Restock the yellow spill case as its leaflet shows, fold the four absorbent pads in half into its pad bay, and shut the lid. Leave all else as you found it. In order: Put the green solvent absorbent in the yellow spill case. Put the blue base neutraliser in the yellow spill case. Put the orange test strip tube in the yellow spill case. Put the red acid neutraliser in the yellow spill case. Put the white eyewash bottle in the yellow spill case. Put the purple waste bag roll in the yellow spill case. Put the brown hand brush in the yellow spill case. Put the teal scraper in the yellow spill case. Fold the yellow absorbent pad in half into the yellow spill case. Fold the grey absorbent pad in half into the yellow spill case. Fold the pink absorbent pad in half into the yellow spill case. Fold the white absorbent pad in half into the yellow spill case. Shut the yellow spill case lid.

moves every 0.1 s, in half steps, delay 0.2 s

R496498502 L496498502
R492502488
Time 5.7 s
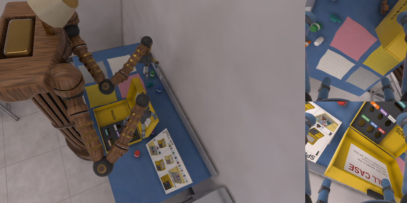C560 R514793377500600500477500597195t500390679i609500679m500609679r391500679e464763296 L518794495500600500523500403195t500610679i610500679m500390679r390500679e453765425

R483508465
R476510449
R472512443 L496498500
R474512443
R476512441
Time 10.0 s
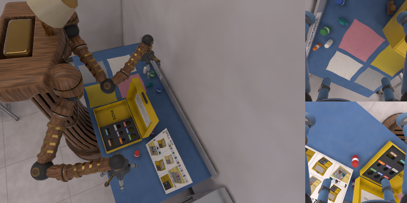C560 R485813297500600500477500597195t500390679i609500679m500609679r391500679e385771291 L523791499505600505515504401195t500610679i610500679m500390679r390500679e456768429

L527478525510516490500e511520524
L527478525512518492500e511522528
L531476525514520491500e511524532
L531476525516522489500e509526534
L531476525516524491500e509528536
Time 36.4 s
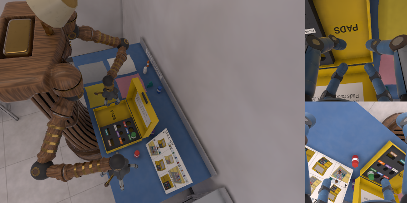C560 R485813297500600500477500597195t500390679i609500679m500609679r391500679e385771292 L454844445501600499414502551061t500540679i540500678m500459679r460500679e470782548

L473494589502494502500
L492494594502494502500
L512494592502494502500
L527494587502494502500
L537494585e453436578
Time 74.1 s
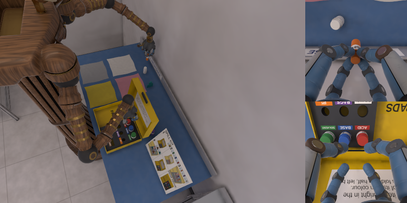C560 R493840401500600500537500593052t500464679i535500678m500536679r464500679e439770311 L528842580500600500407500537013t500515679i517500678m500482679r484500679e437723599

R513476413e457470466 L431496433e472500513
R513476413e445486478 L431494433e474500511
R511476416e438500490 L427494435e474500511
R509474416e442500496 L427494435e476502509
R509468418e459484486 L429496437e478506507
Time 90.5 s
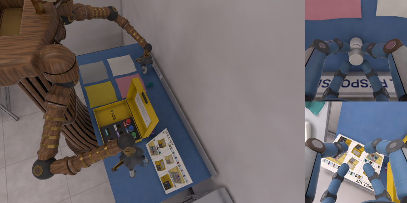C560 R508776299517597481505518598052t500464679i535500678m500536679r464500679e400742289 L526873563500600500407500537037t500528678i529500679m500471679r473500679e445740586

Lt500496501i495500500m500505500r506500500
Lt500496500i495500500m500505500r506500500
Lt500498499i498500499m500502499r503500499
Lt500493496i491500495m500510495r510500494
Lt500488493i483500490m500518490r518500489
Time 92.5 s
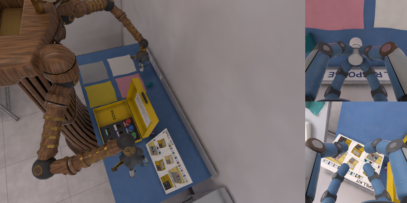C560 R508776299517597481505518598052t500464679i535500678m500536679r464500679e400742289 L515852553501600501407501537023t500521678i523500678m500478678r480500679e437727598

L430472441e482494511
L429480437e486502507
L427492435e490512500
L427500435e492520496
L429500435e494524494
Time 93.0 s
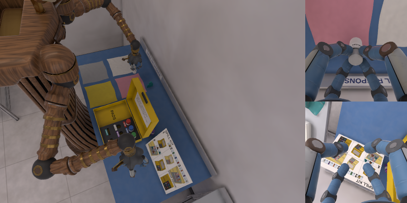C560 R508776299517597481505518598052t500464679i535500678m500536679r464500679e400742289 L497843536501600500407501537023t500521678i523500678m500478678r480500679e431724602

L429500435e496526492
L429500435
L427500435
L427502435
L427502437
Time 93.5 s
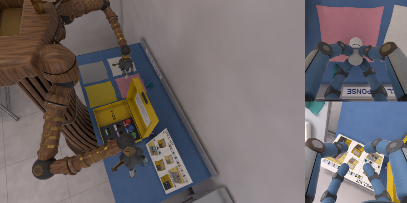C560 R508776299517597481505518598052t500464679i535500678m500536679r464500679e400742288 L478843518501600500407501537023t500521678i523500678m500478678r480500679e429731600

L429500437
L431498437e509538476
L433498437
L437498436
L447498430
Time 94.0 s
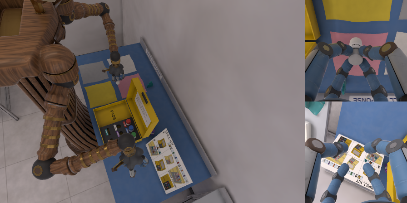C560 R508776299517597481505518598052t500464679i535500678m500536679r464500679e400742288 L459843500501600500407501537023t500521678i523500678m500478678r480500679e428742595

L457500422
L475502415
L493502410
L504502408
L506502406
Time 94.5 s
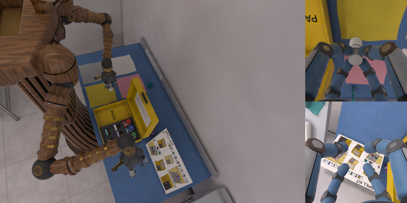C560 R508776299517597481505518598052t500464679i535500678m500536679r464500679e400742288 L447843480500600500407500537023t500521678i523500678m500478678r480500679e433757582

L506502406
L506504408
L509504412
L511504414e521536413
L517504413i480500489m500521488r522499487
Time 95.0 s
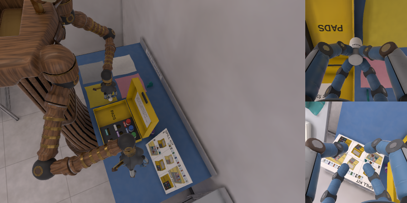C560 R508776299517597481505518598052t500464679i535500678m500536679r464500679e400742288 L449845454499600501407499537023t500521678i523500678m500478678r480500679e441773557

L523506413
L531508415
L537512417
L539512416e525504417
L541510418e531496419
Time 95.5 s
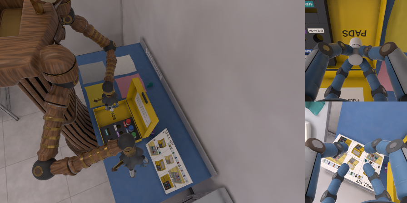C560 R508776299517597481505518598052t500464679i535500678m500536679r464500679e400742288 L455847430499600501407499537023t500521678i523500678m500478678r480500679e445782532

L543508420e531490423
L541512422e529488425
L535524435e522488437
L528536453e512492453
L519540475e503498474
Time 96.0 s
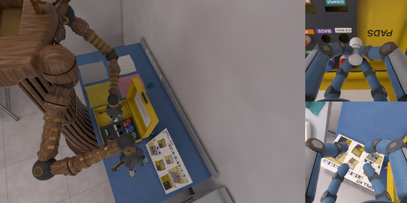C560 R508776299517597481505518598052t500464679i535500678m500536679r464500679e400742288 L466850407499600501407499537023t500521678i523500678m500478678r480500679e453781509

L508538494e496502490
L502522502
hold
L500498502
hold
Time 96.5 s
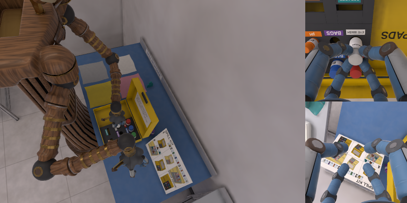C560 R508776299517597481505518598052t500464679i535500678m500536679r464500679e400742288 L470860400500600501407499537023t500521678i523500678m500478678r480500679e453780502

hold
hold
L500502502
L500508504
L500512504
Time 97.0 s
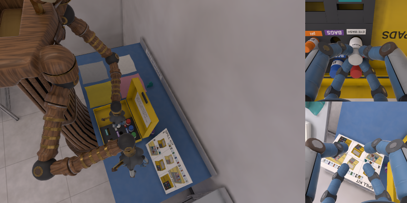C560 R508776299517597481505518598052t500464679i535500678m500536679r464500679e400742288 L471860400500600500407500537023t500521678i523500678m500478678r480500679e453780503

L498516502
L498516502
L498514502
L498514502
L496514502
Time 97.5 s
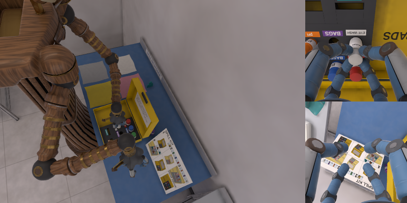C560 R508776299517597481505518598052t500464679i535500678m500536679r464500679e400742288 L471864400500600500407500537023t500521678i523500678m500478678r480500679e452781502

L496516504
L498516502
L498514500
L496512500t500487493i480498489m499521488
L496508502
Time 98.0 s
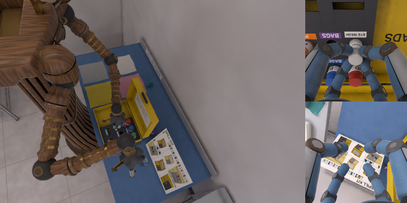C560 R508776299517597481505518598052t500464679i535500678m500536679r464500679e400742288 L471869401500600500407500537023t500521678i523500678m500478678r480500679e451782502

hold
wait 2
Lt500493497i489499495m500511495r512500494
Lt500499500i499500500m500501500r501500500
Lt500501500i501500500m500499500r499500500
Lt500501499i501500499m500499499r499500499
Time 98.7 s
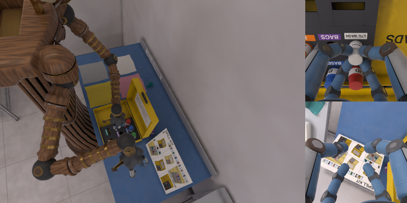C560 R508776299517597481505518598052t500464679i535500678m500536679r464500679e400742288 L471871400500600500407500537024t500521678i523500678m500478678r480500679e450782501

Lt500502499i502500499m500499499r498500499
Lt500503499i502500499m500498499r498500499
Lt500509500i509500500m500491500r489500500
Li508500501r491500501
Lt500506501i505500501m500494501r493500501
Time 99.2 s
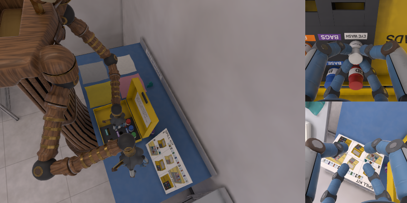C560 R508776299517597481505518598052t500464679i535500678m500536679r464500679e400742288 L471871400500600500407500537029t500524678i526500678m500476678r477500679e450782501

Lr497500500
hold
hold
L496480502e512492502
L496458504
L493440514
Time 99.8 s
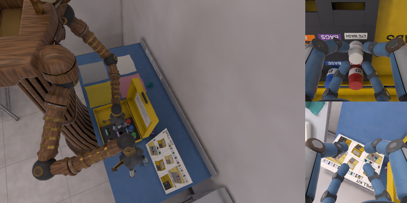C560 R508776299517597481505518598052t500464679i535500678m500536679r464500679e400742288 L471870400500600500407500537046t500533679i532500679m500468679r467500679e450782501

L487430527
L478432545e502498544
L468440561e494500556
L465450573502502500500e486502565
L461460580502504500500t500501500i501500500m500499500r499500500e485500569
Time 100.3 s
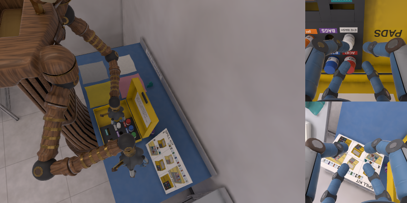C560 R508776299517597481505518598052t500464679i535500678m500536679r464500679e400742288 L468854407501600499407501537046t500533679i532500679m500468679r467500679e451782510

L461472586502506502500e487496575
L463478589502510502500t500502500i503500500m500497500r498500500e489488578
L468484591502512502500i502500500m500498500e493480580
L470486591504514502500t500502500i503500500m500497500r497500500e497472580
L468488591504516502500t500502500r498500500e499466580
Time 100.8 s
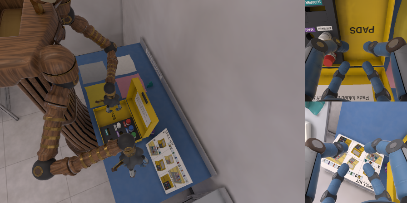C560 R508776299517597481505518598052t500464679i535500678m500536679r464500679e400742288 L458844429502600498410502543049t500534679i534500679m500466679r466500679e447781532

L468490591502518502500t500503500i503500500m500497500r497500500e497460584
L468490593502516502500t500502500i502500500m500498500e495454584
L468488593502516502500t500502500i502500500m500498500r498500500
L468488593502518502500i502500500
L472490593502518502500t500502500i502500500m500498500r498500500
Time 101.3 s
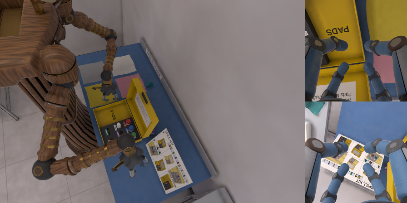C560 R508776299517597481505518598052t500464679i535500678m500536679r464500679e400742288 L450841454501600499417502555055t500537679i537500679m500463679r463500679e445771556

L484486593502522502500
L502482592502526502500
L521482585502530502500
L537484577502534502500
L547482572500534502500
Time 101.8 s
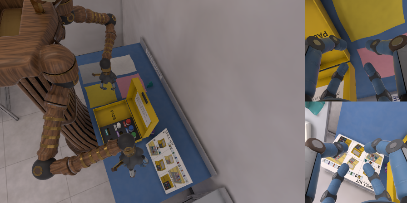C560 R508776299517597481505518598052t500464679i535500678m500536679r464500679e400742289 L447837478501600499431501572059t500540679i539500679m500461679r461500679e442752580

L551480568500534502500
L553482568500536500500
L553484568500536500500
L553480568500534500500
L553478564500534500500
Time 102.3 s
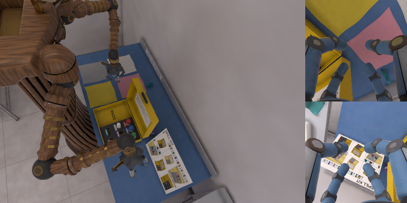C560 R508776299517597481505518598052t500464679i535500678m500536679r464500679e400742289 L460833497500600500458500591059t500540679i539500679m500461679r460500679e446727592

L554482556498534498500e514414509
L558486546498534496500e516426503
L559488534496536496500
L563488524494534496500
L567488517494534496500
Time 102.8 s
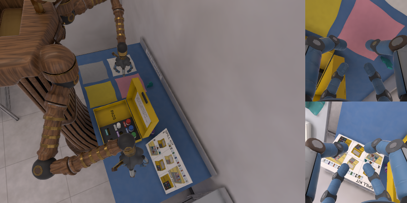C560 R508776299517597481505518598052t500464679i535500678m500536679r464500679e400742288 L476828512501600498490502600059t500540679i539500679m500461679r460500679e449703597

L567490513494534494500
L564490510494534494500
L564488510492534494500
L566488509492534494500e521472483
L568490511492532494500
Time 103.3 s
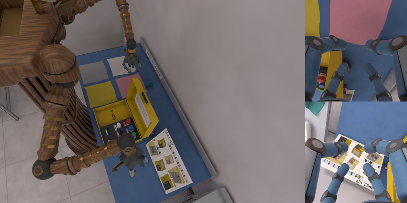C560 R508776299517597481505518598052t500464679i535500678m500536679r464500679e400742288 L495826515503600492523507597059t500540679i539500679m500461679r460500679e454692594

L562490510494530494500
L552490508494526496500
L538492509496520496500
L526496507496516496500
L514498505e508502494
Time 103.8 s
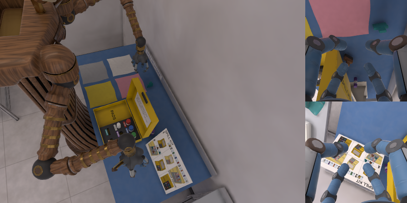C560 R508776299517597481505518598052t500464679i535500678m500536679r464500679e400742289 L512823517503599484550512586059t500540679i539500679m500461679r460500679e458688591

Re504502500 Le506498496
hold
hold
hold
hold
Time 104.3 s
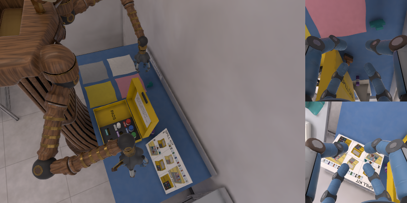C560 R508776299517597481505518598052t500464679i535500678m500536679r464500679e400742289 L515823517504598483554513583059t500540679i539500679m500461679r460500679e459688590

L496500502
L496500502
L496500502
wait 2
R496498502
R494502504502502498500
R492510506504506496500
R490516510506508494500
